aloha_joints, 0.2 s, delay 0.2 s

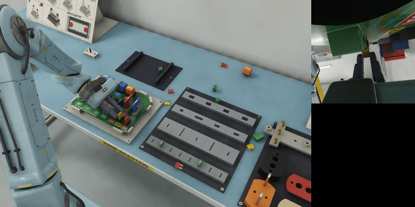R joints -50 31 -15 121 -66 89 -55, 395 98 54, 0 -86 -51, 100 0 0, 14. Torso joints 423. Camera 12 -327 703, 55 39 -74, 53 -84 -5
[-0.870, 0.533, -0.259, 2.109, -1.149, 1.558, -0.953, 0.20, 0.423]

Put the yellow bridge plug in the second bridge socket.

[-0.864, 0.548, -0.253, 2.114, -1.141, 1.535, -0.932, 0.00, 0.423]
